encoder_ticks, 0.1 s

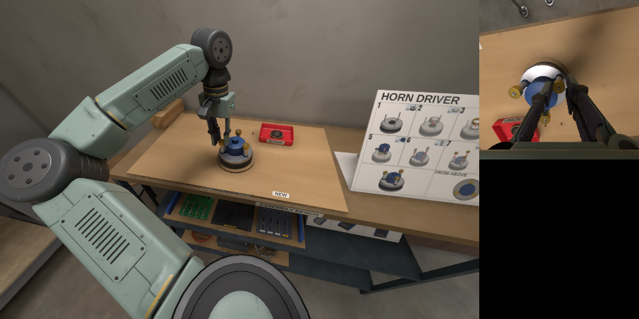R joints -64 106 65 104 67 109 153, 653 68 118, -1 -1 -100, 34 94 -1, 24. Torso joints 553. Base. Camera 238 1 436, 71 1 -70, 2 -100 0
1314,3256,2791,3237,2806,3283,3784,24,553,0,0,2048

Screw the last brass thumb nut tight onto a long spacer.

1313,3255,2790,3241,2811,3282,3792,35,553,0,0,2048
